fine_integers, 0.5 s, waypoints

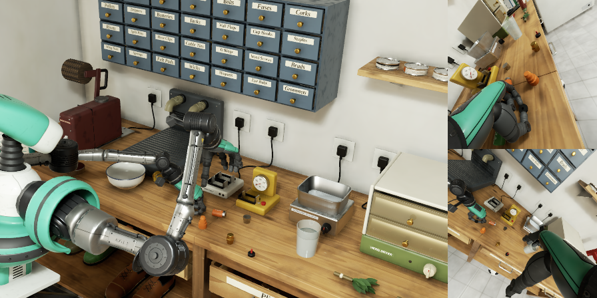R 367 -470 330, 0 0 -100, 100 0 0, 96, tips 15 -12 123, 21 106 124, 4 106 125, -13 107 122, -28 104 102. L 571 -239 5, 0 0 -100, -38 93 0, 7, tips 18 -31 107, 18 -62 108, 6 -44 68, -10 -40 61, -21 -40 55. Camera -702 -1159 1018, 76 48 -43, 54 -84 3
36712,-46967,33043,-22217,-22202,5,9600,1493,-1193,12310,2112,10563,12425,394,10616,12531,-1256,10666,12163,-2816,10434,10224,57133,-23932,539,-6005,30797,-5,698,1758,-3061,10668,1782,-6166,10817,644,-4352,6822,-951,-3992,6057,-2076,-3969,5484

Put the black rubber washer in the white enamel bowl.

36717,-46959,33036,-22222,-22201,7,9600,1493,-1193,12310,2112,10562,12425,394,10616,12531,-1256,10666,12164,-2816,10434,10224,57235,-23909,2569,-6013,30809,34,0,1739,-3355,10506,1822,-5726,10633,645,-4454,6530,-1048,-4084,5776,-2109,-4068,5253
